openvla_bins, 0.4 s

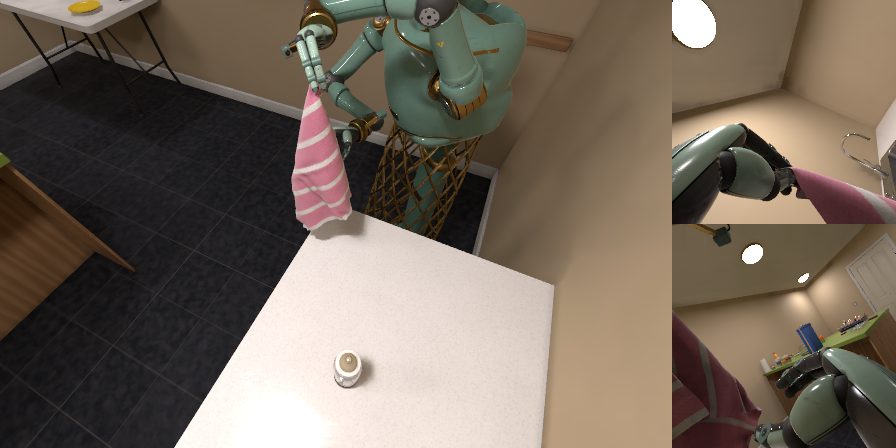R -8 -186 809, -19 85 -49, -95 -27 -12, 39, tips 12 13 105, 18 65 105, 3 66 105. L -29 -219 490, 20 98 1, 20 -5 98, 0, tips 15 -45 101, 15 -50 107, 3 -39 103. Camera 714, 0 -57 -82

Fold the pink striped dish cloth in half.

128 128 128 128 128 128 124 128 128 128 128 128 128 128 128 128 128 128 128 128 128 128 1 128 128 128 128 128 128 128 128 128
